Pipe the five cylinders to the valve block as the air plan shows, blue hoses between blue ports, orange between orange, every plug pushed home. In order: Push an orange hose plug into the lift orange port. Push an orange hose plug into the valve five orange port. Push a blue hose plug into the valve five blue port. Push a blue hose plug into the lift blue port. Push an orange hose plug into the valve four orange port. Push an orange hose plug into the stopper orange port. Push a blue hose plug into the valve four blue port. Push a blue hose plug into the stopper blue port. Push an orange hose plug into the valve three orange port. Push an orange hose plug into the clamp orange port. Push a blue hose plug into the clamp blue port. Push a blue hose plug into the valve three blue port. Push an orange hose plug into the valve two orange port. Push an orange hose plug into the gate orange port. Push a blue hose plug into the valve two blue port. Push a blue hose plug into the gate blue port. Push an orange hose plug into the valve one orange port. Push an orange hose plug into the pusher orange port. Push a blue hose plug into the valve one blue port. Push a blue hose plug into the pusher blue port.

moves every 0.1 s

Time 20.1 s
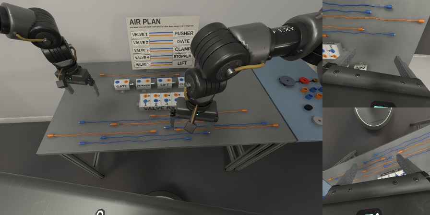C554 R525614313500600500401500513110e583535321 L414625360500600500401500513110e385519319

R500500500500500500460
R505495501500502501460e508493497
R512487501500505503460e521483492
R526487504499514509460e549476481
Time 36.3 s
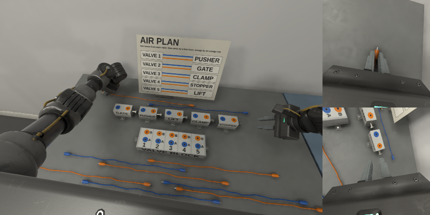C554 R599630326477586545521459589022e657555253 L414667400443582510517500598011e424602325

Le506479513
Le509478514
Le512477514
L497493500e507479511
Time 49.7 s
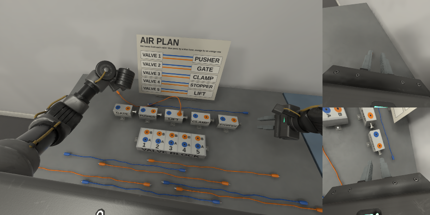C554 R599630326477586545521459589022e657555252 L437647399457570557576494565022e414608318

L490520508
L496511503499501500500
hold
L501500500
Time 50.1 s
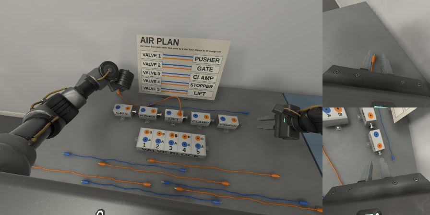C554 R599630326477586545521459589022e658555253 L434652401455570555577500563022e412603321

hold
hold
R500498500 L500497500
R500491500e500491500 L500491500e500491500
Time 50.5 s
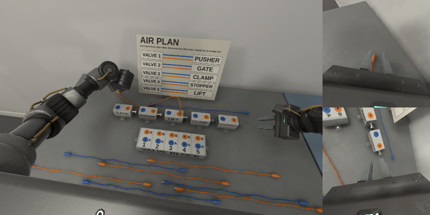C554 R599630326477586545521459589022e657555252 L435651401455571555577500563022e412603321

R500482500e500482500 L500482500e500482500
R500474500e500475500 L500474500e500476500
R500472499e500475500 L500471499e501477500
R499472499e500475500 L500473499e501478500
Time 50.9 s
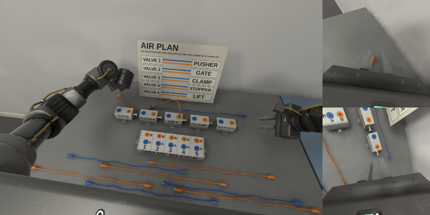C554 R599629327477586545521459589022e657555252 L435650401455571555577500563022e412604321

R499476500e500477500 L500476500e500478500
R500478500e500477500 L500478500e500477500
R500481500e500478500 L500480500e499476500
R500485500e500481500 L500485500e498477501
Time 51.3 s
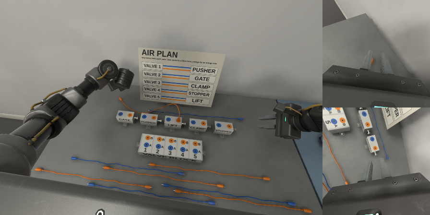C554 R599629326477586545521459589022e657555252 L435650401455571555577500563022e412604321

hold
hold
hold
hold
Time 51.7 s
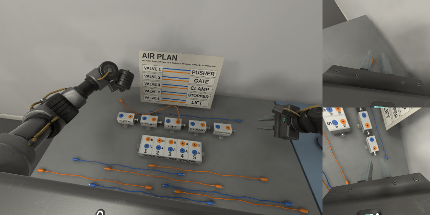C554 R599630326477586545521459589022e657555253 L435652401455571555577500563022e412603321

hold
R500499499 L502491496
L506488492
L512506484499500499500e508520487
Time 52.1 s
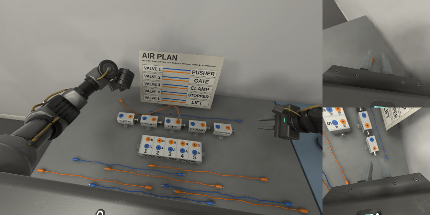C554 R599630326477586545521459589022e657555252 L436649400455571555577500563022e413605320

L517532477
L518550475
L514553481
L504550492
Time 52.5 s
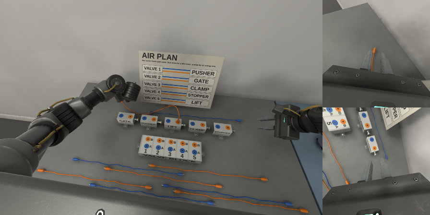C554 R599630326477586545521459589022e657555253 L442665391456571554577500563022e414610317

L497541502501501500500
L492527509
L492517509
L495508506
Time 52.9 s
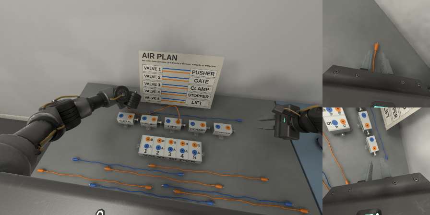C554 R599630326477586545521459589022e657555252 L440678393455571555578500563022e414606320

hold
L500500499500500500500
hold
hold
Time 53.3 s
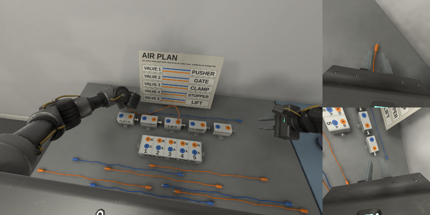C554 R599630326477586545521459589022e657555252 L440679394456571555578500563022e414606320

L495501507
L490504513
L487508517
L488511515
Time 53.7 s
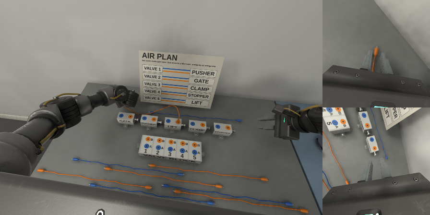C554 R599630326477586545521459589022e657555253 L436680398455571555578500563022e415604322

L492513511
L496514506
L499512502
L499508500
